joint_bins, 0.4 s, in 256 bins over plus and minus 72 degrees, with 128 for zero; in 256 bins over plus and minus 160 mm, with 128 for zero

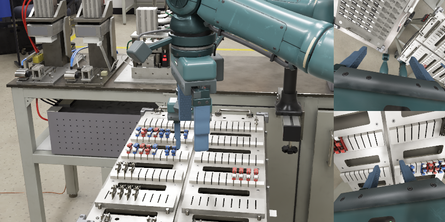R joints 100 54 -124 103 -90 63 -28, 441 -283 870, 0 0 -100, 97 -25 0, 50. L joints 100 31 -81 77 -84 106 -133, 530 174 1118, 0 0 -100, 0 -100 0, 110. Torso joints 414. Base. Camera 681 889 1432, -14 -92 -37, -99 16 -2

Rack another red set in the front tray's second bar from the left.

120 127 136 104 135 131 24 116 128 128 128 128 128 128 128 255 128 128 128 128
